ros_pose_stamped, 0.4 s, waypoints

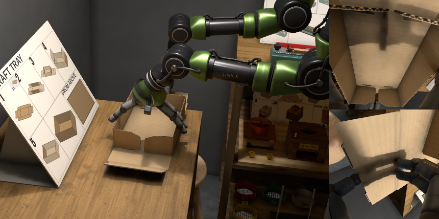R 522 -143 813, 18 48 -86, 6 86 50, 39, tips 0 -29 130, 12 28 130, -12 27 131. L 540 121 862, 1 -14 -99, 100 -2 1, 126, tips 0 102 128, 12 -100 130, -12 -99 131. Camera 404 1418 1642, 6 -87 -48, -99 -10 6
right_pose: {position: {x: 0.5224, y: -0.1429, z: 0.8134}, orientation: {x: 0.054, y: 0.962, z: 0.255, w: 0.077}}
right_gripper: {position: 0.0392}
right_thumb: {thumb_x: 0.0000, thumb_y: -0.0289, thumb_z: 0.1296}
right_index: {index_x: 0.0115, index_y: 0.0276, index_z: 0.1303}
right_middle: {middle_x: -0.0115, middle_y: 0.0273, middle_z: 0.1307}
left_pose: {position: {x: 0.5399, y: 0.1211, z: 0.8625}, orientation: {x: 0.712, y: 0.699, z: -0.047, w: 0.054}}
left_gripper: {position: 0.1261}
left_thumb: {thumb_x: 0.0000, thumb_y: 0.1016, thumb_z: 0.1278}
left_index: {index_x: 0.0115, index_y: -0.1000, index_z: 0.1302}
left_middle: {middle_x: -0.0115, middle_y: -0.0986, middle_z: 0.1313}

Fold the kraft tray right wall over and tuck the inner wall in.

right_pose: {position: {x: 0.5229, y: -0.1411, z: 0.8131}, orientation: {x: 0.054, y: 0.962, z: 0.256, w: 0.077}}
right_thumb: {thumb_x: 0.0000, thumb_y: -0.0288, thumb_z: 0.1296}
right_index: {index_x: 0.0115, index_y: 0.0279, index_z: 0.1304}
right_middle: {middle_x: -0.0115, middle_y: 0.0274, middle_z: 0.1309}
left_pose: {position: {x: 0.5383, y: 0.1209, z: 0.8515}, orientation: {x: 0.711, y: 0.700, z: -0.052, w: 0.049}}
left_thumb: {thumb_x: 0.0000, thumb_y: 0.0978, thumb_z: 0.1310}
left_index: {index_x: 0.0115, index_y: -0.0986, index_z: 0.1313}
left_middle: {middle_x: -0.0115, middle_y: -0.0960, middle_z: 0.1331}
